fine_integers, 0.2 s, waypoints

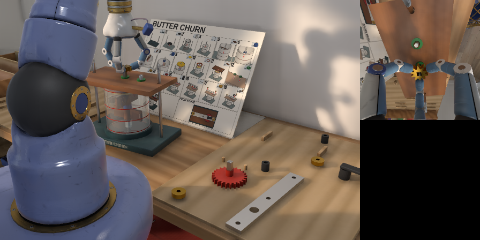R 451 275 187, 0 0 -100, -89 46 0, 29, tips 0 -24 132, 20 10 132, -19 10 132. Base. Camera -228 -477 475, 71 59 -39, 64 -77 -1
45056,27484,18730,16252,-26854,7,2928,0,-2377,13187,2031,1016,13196,-1900,994,13170,0,0,0

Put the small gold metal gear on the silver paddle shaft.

44974,27438,18016,16051,-26967,12,1563,0,-1898,12908,1482,712,12955,-1457,749,12913,5,-34,0
